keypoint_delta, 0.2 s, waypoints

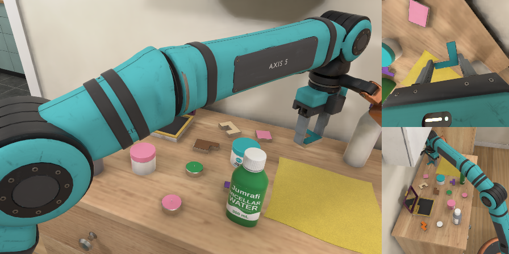R 292 342 526, 2 100 -1, 86 -2 51, 59. Camera 404, 3 54 84, 100 -5 0

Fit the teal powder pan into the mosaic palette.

R387478490587503486449496552
